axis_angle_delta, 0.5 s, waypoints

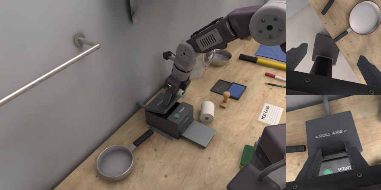R 434 -604 151, 24 -24 -94, -71 -71 0, 50. L 406 -19 420, 0 0 -100, 0 -100 0, 110. Camera 547 62 740, -1 -77 -64, -99 10 -11

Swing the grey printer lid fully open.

right position: 1.1 -1.0 1.7; rotation: -0.74 -0.67 0.01 1.0; gripper: 4.7
left position: 0.0 0.0 0.0; rotation: -0.88 -0.46 -0.10 0.1
